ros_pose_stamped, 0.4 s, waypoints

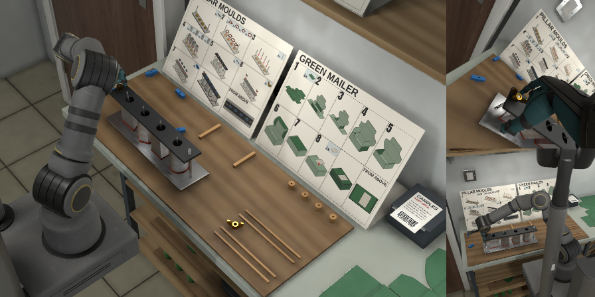R 410 347 135, 0 0 -100, 99 -17 0, 46, tips 13 -1 105, 13 78 105, 5 37 62. Base. Camera -308 -939 1349, 47 53 -71, 75 -66 1
pose: {position: {x: 0.4100, y: 0.3472, z: 0.1349}, orientation: {x: 0.765, y: 0.644, z: 0.000, w: 0.000}}
gripper: {position: 0.0458}
thumb: {thumb_x: 0.0130, thumb_y: -0.0009, thumb_z: 0.1047}
index: {index_x: 0.0131, index_y: 0.0784, index_z: 0.1055}
middle: {middle_x: 0.0050, middle_y: 0.0367, middle_z: 0.0621}
base: {forward: 0.0000, left: 0.0000, turn_left: 0.000}

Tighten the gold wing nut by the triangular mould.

pose: {position: {x: 0.3918, y: 0.3374, z: 0.1347}, orientation: {x: 0.765, y: 0.643, z: 0.000, w: 0.000}}
gripper: {position: 0.0454}
thumb: {thumb_x: 0.0130, thumb_y: -0.0008, thumb_z: 0.1047}
index: {index_x: 0.0131, index_y: 0.0786, index_z: 0.1055}
middle: {middle_x: 0.0047, middle_y: 0.0370, middle_z: 0.0619}
